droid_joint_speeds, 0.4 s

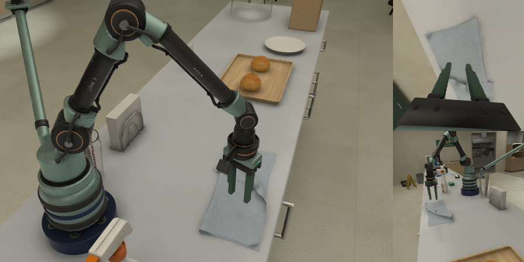R joints 18 26 113 40 -44, 374 -124 72, 2 -1 -100, -44 90 -1, 35. Camera 47 -614 705, 32 73 -60, 92 -40 -1

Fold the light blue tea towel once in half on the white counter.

[-0.49, -0.08, 0.14, -0.10, -0.21, 0.52]
